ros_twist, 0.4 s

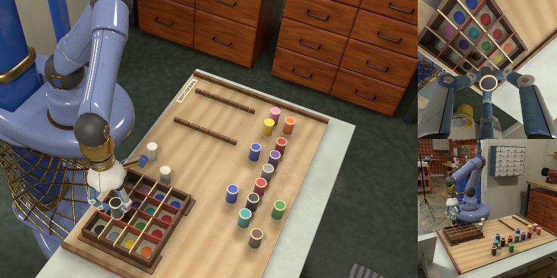R 399 -269 142, 15 -1 -99, 27 -96 5, 27, tips 0 -20 145, 20 11 145, -19 11 146. Base. Camera 849 -806 1172, -25 61 -75, 90 43 6

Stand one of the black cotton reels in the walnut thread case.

twist: {linear: {x: -0.093, y: -0.048, z: -0.025}, angular: {x: 0.01, y: 0.02, z: -0.01}}
gripper: {position: 0.013}
thumb: {thumb_x: 0.000, thumb_y: 0.000, thumb_z: 0.000}
index: {index_x: 0.000, index_y: 0.000, index_z: 0.000}
middle: {middle_x: 0.000, middle_y: 0.000, middle_z: 0.000}
cmd_vel: {linear: {x: 0.000, y: 0.000}, angular: {z: 0.000}}
